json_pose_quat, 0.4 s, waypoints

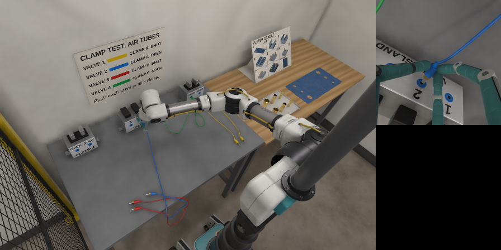R 696 90 920, 31 0 -95, -3 100 -1, 6, tips 0 -20 199, 4 2 200, -4 1 201. Base. Camera -48 444 1955, 47 -42 -78, -59 -81 8
{"arm": {"position": [0.696, 0.090, 0.920], "rotation": [0.155, -0.017, 0.988, -0.002], "gripper": 0.006, "thumb": [0.000, -0.020, 0.199], "index": [0.004, 0.002, 0.200], "middle": [-0.004, 0.001, 0.201]}, "base": [0.000, 0.000, 0.000]}

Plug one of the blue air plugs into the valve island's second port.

{"arm": {"position": [0.706, 0.091, 0.914], "rotation": [0.162, -0.013, 0.987, 0.001], "gripper": 0.014, "thumb": [0.000, -0.009, 0.195], "index": [-0.012, -0.008, 0.192], "middle": [0.015, -0.009, 0.192]}}
